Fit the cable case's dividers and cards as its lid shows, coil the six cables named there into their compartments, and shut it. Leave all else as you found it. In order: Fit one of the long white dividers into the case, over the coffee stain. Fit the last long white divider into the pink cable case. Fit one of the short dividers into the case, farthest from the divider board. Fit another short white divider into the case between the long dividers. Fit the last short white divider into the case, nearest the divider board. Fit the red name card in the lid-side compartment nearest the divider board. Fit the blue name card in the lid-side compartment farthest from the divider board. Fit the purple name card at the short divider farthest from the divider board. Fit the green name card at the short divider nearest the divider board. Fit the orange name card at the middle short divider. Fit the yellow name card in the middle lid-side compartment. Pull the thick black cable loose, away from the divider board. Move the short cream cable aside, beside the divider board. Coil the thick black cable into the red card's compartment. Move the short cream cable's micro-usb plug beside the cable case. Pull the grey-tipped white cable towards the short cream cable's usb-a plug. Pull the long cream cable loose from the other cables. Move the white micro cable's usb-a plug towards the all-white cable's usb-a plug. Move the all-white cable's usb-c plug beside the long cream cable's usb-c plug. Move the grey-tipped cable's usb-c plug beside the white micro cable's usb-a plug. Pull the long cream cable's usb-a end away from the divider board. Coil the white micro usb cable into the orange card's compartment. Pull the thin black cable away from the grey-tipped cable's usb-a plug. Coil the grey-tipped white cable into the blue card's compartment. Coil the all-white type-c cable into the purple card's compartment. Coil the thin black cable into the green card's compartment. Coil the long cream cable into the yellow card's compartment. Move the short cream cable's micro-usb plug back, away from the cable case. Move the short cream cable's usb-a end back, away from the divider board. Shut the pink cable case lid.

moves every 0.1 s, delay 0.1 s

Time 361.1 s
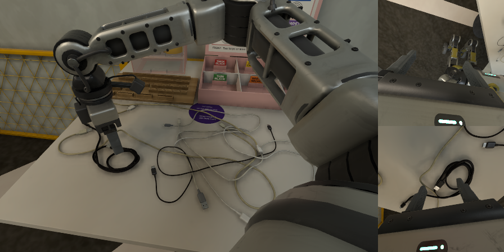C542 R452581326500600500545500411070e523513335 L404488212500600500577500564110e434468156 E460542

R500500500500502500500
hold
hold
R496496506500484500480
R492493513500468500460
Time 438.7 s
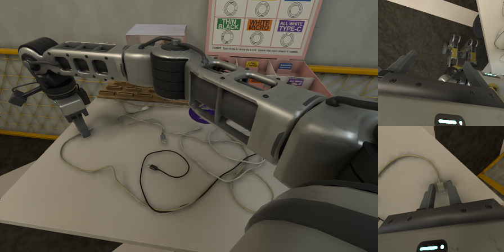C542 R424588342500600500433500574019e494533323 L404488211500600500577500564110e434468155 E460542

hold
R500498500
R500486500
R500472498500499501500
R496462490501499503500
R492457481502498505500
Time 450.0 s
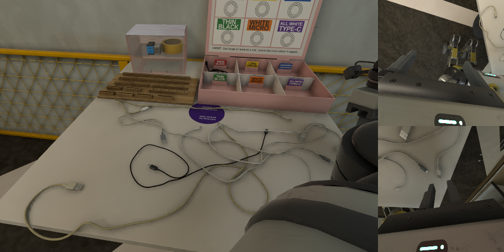C542 R596574315507597475596500529029e613514260 L404488211500600500577500564110e434468155 E460542

hold
hold
hold
hold
R498507499500505500500
R497515499500509500500
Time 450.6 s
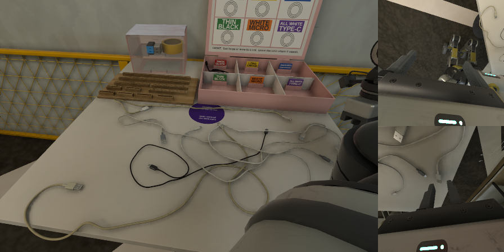C542 R596578315507597475596500529029e613515261 L404488211500600500577500564110e434468155 E460542

R497517499501510500500
R498516500501508500500
R499513500500505500500
R500511500
R500506500
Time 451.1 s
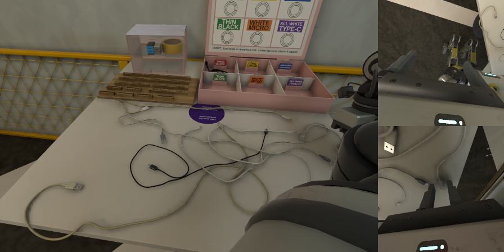C542 R595586315504597474599500515029e613516262 L404488211500600500577500564110e434468155 E460542

R500502500500500500472
hold
hold
hold
R500498500
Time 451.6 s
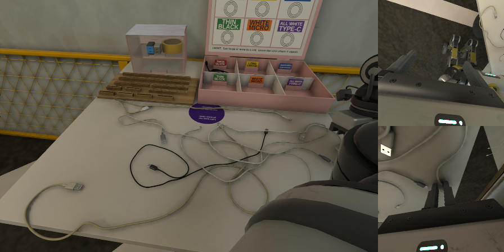C542 R595588315504597474599500514014e613516262 L404488211500600500577500564110e434468155 E460542

R500485500e500500496
R500472501499504500500e499496497
R499465505494520499500e499493509
R498465509487537498500e496481525
R496468514484548497500e494478532
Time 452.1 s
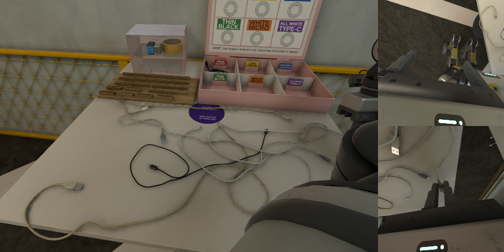C542 R594576316499595469600500495014e613515263 L404488211500600500577500564110e434468156 E460542

R494471516482553497500
R493471517482554497500
R493469518482554498500
R489463519484554500500e491480509
R485455518486553503500
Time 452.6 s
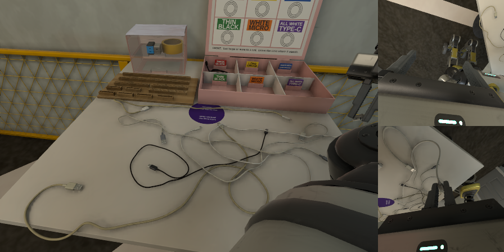C542 R591559325464583457553480418014e610506276 L404488211500600500577500564110e434468155 E460542

R480446515491546507500
R477441511496537510500e497485477
R474439507501528512500e499491472
R473438504505522513500e498492470
R473438502507519514500e501501472
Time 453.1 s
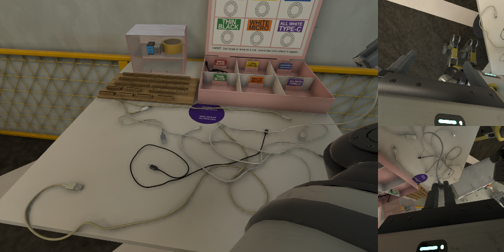C542 R580530331430570487492474404014e607496269 L404488211500600500577500564110e434468155 E460542

R473438502507517514500e507516478
R473439502507515515500e512529488
R471439501508512517500e513534499
R469438500510508519500e512534510
R467438499512503521500e508524514
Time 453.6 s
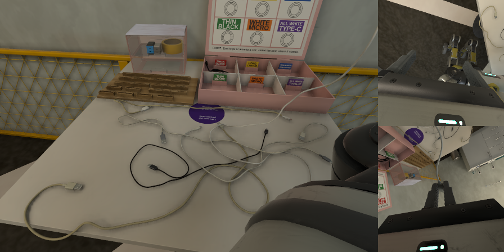C542 R565496332414548518471483406014e610505260 L404488211500600500577500564110e434468155 E460542

R465439498514498524500
R463440497515494525500
R463439496517492526500
R463440496517491527500
R465439495517491527500
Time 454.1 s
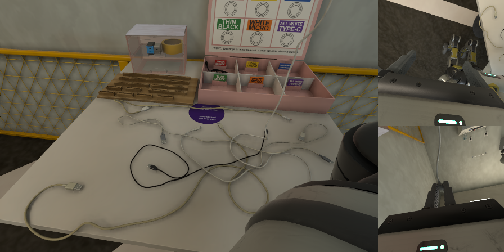C542 R546464330402502518482498402014e613513269 L404488211500600500577500564110e434468155 E460542

R468439494516490526500
R474441494513490522500
R480444494510491519500
R486447495507492517500e482487535
R492451496504492514500e485477518
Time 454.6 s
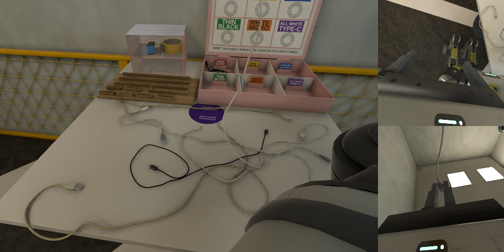C542 R532433326408462496497517401014e607514292 L404488211500600500577500564110e434468155 E460542

R495454497503492512500e486469507
R496450495503492512500e483464506
R497445495503491512500e478461506
R497441495502490512500
R498439494502489512500
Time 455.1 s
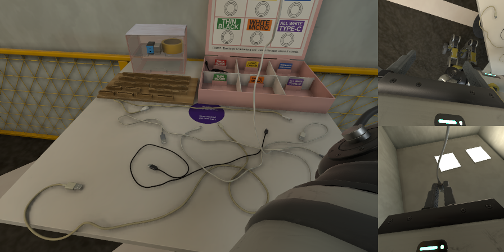C542 R530405322420444480509522403014e598497298 L404488211500600500577500564110e434468155 E460542

R498445495502490511500
R498459497501493509500
R499476500501496506500
hold
R500499502
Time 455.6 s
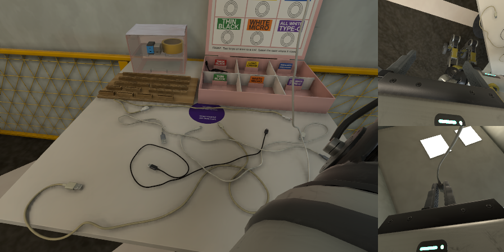C542 R530383320433433468519527406014e583480300 L404488211500600500577500564110e434468156 E460542

hold
hold
hold
R500500501
hold
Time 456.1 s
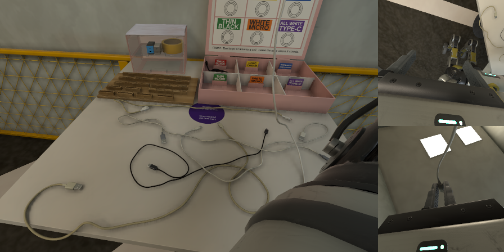C542 R530383320433433468519527406014e583480300 L404488211500600500577500564110e434468156 E460542

hold
hold
hold
hold
hold
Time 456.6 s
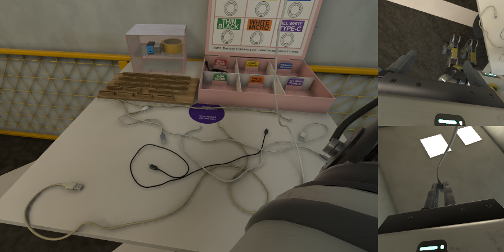C542 R530383320433433468518527406014e583479300 L404488211500600500577500564110e434468156 E460542

hold
hold
hold
hold
hold
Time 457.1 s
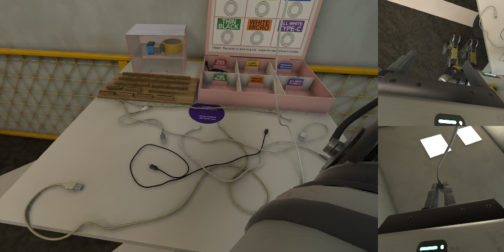C542 R530383320433433468518527406014e583479300 L404488211500600500577500564110e434468156 E460542

hold
hold
hold
hold
R502500499500501500500
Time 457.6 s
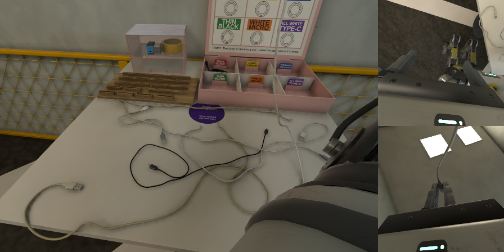C542 R530383320433433468518527406014e583479300 L404488211500600500577500564110e434468156 E460542

R505501498500502500500
R509502498501503501500
R511503497501505501500
R514504497501506500500
R517505496502506499500
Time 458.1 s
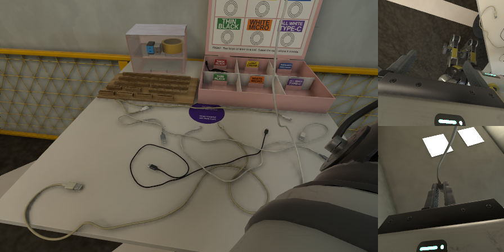C542 R533384319432433471513528405014e586481299 L404488211500600500577500564110e434468155 E460542

R519507497503508499500
R521509497503509500500
R525511497503509500500e518512488
R527512498503510500500
R529515499503511499500
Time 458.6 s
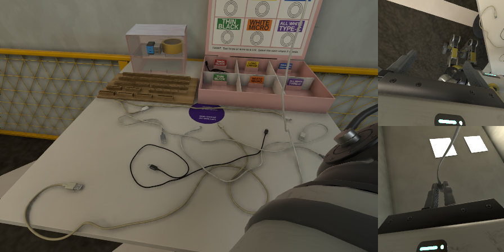C542 R545389317427435479498533406014e593487294 L404488211500600500577500564110e434468155 E460542

R530518501504512499500
R531521503504512499500
R531524504505512499500
R531527506505512498500e514523493
R530530509505512498500
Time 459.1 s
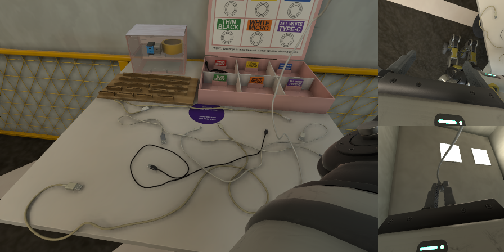C542 R561400319423437490479540411014e602498290 L404488211500600500577500564110e434468155 E460542

R527532510505512497500
R522533512505511497500
R516532513506510497500
R510531514505509497500e502527513
R505528514505508496500e499525515
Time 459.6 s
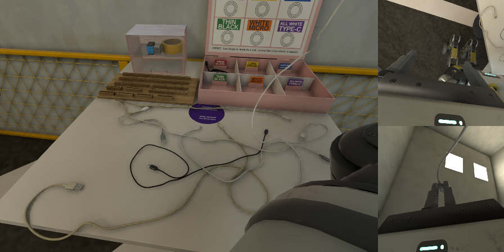C542 R573417325419441500463550421014e608511290 L404488211500600500577500564110e434468155 E460542

R501524512504506497500e498521514
R497519510504505497500e496518514
R495516508503505497500e495517514
R493513507503505497500e495513513
R493510506503504498500e495512511
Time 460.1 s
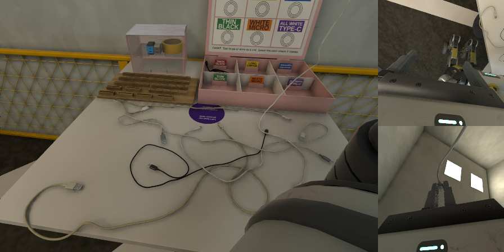C542 R573428330416445505458557429014e606523298 L404488211500600500577500564110e434468155 E460542

R492508505503503498500e496508509
R491507504502503498500e497508507
R491506503502503498500e497506507
R491505503502503498500e497505507
R490504502502503498500e498504506
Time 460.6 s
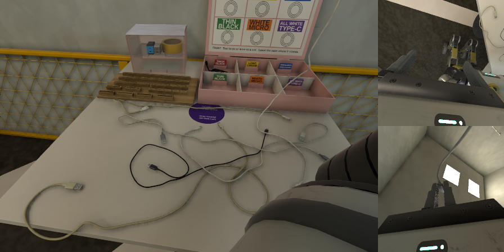C542 R568432333415448508456562435014e604527303 L404488211500600500577500564110e434468155 E460542

R491502501502503498500e498503504
R492501501502503498500e499502504
R492501501501503499500e499502504
R493501500501502499500e499502503
R495501500501502499500e499501503
